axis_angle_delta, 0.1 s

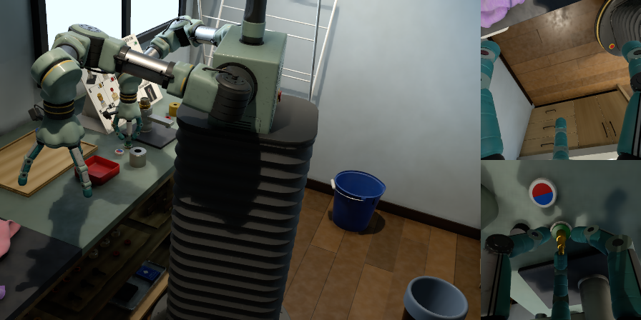R 453 -238 842, 0 0 -100, 40 -91 0, 29, tips 0 -23 146, 20 11 146, -20 11 147. L 348 493 1137, 0 0 -100, 0 -100 0, 142, tips 0 82 147, 71 -41 147, -71 -41 147. Base. Camera -111 1419 1786, 8 -86 -50, -98 -15 11

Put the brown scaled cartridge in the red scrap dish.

right position: 0.0 -0.1 3.7; rotation: 0.82 0.05 0.57 0.1; gripper: 5.0; thumb: 0.0 -1.0 0.0; index: 0.9 0.6 0.0; middle: -0.8 0.6 0.0
left position: 0.0 0.0 0.0; rotation: 0.01 -0.91 0.41 0.1
base: 0.0 0.0 0.0
